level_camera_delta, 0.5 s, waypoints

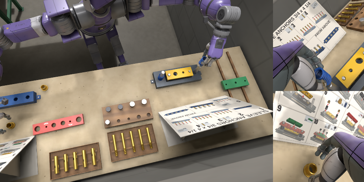R -631 870 95, 0 100 0, -27 0 -96, 50, tips 14 14 124, 24 79 125, 6 79 126, -10 40 66. L 380 729 412, -1 100 0, 11 0 99, 25, tips 15 -25 124, 24 -65 125, 7 -65 125, -10 -43 55. Base. Camera 920, 4 95 31, 100 -4 0

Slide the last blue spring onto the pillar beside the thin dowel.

R500500500500500500501t500500500i500500500m500500500r500500500 L509519501500500499485t501492498i499503499m500504499r500501501
